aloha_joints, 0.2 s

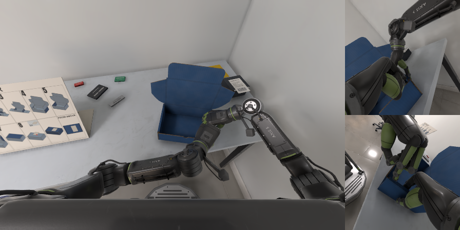R joints 18 38 -22 99 -99 79 118, 404 -179 840, 1 12 -99, 8 99 12, 7, tips 13 28 126, 18 50 123, 6 50 121, -13 48 116, -29 76 109. L joints 24 5 -77 111 -25 -65 53, 347 -173 890, 40 -28 -87, -71 50 -49, 0, tips 21 -44 80, 17 -51 125, 6 -44 75, -10 -40 67, -22 -39 60. Torso joints 460. Base. Head 0 55. Camera 91 -1 1418, 57 0 -82, 0 -100 0
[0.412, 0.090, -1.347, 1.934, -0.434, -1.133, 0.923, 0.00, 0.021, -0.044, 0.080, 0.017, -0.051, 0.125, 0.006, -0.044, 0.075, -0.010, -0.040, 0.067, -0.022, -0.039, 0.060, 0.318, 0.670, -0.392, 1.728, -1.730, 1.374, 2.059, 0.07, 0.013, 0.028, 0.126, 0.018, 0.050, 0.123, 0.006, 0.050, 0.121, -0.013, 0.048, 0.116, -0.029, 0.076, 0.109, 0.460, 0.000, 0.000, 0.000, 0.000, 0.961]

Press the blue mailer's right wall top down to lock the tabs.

[0.410, 0.090, -1.349, 1.908, -0.428, -1.127, 0.926, 0.00, 0.021, -0.044, 0.081, 0.015, -0.055, 0.126, 0.006, -0.044, 0.075, -0.010, -0.040, 0.067, -0.022, -0.039, 0.060, 0.318, 0.670, -0.393, 1.728, -1.729, 1.374, 2.062, 0.00, 0.017, 0.033, 0.120, 0.018, 0.050, 0.123, 0.006, 0.048, 0.120, -0.009, 0.037, 0.108, -0.028, 0.076, 0.109, 0.460, 0.000, 0.000, 0.000, 0.001, 0.961]
